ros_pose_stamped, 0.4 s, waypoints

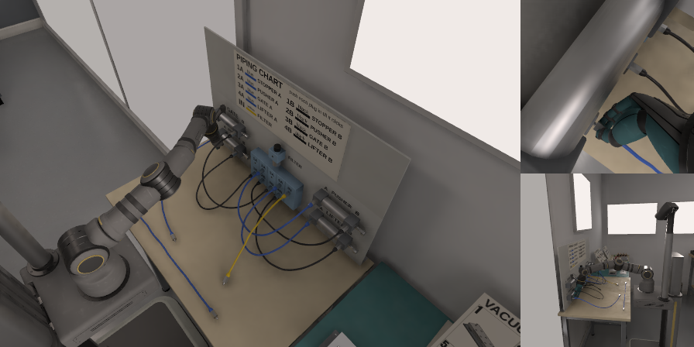R 642 250 90, 30 73 -61, 0 -64 -76, 8, tips 11 31 104, 17 51 106, 4 51 105. Base. Camera 108 -642 1058, 43 50 -75, 76 -65 1
pose: {position: {x: 0.6422, y: 0.2499, z: 0.0903}, orientation: {x: -0.896, y: 0.065, z: -0.139, w: 0.416}}
gripper: {position: 0.0075}
thumb: {thumb_x: 0.0114, thumb_y: 0.0306, thumb_z: 0.1043}
index: {index_x: 0.0167, index_y: 0.0507, index_z: 0.1057}
middle: {middle_x: 0.0041, middle_y: 0.0507, middle_z: 0.1051}
base: {forward: 0.0000, left: 0.0000, turn_left: 0.000}

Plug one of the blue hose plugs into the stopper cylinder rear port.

pose: {position: {x: 0.6497, y: 0.2502, z: 0.0921}, orientation: {x: -0.895, y: 0.066, z: -0.142, w: 0.417}}
gripper: {position: 0.0000}
thumb: {thumb_x: 0.0194, thumb_y: 0.0636, thumb_z: 0.0859}
index: {index_x: 0.0168, index_y: 0.0272, index_z: 0.0942}
middle: {middle_x: 0.0041, middle_y: 0.0377, middle_z: 0.0991}
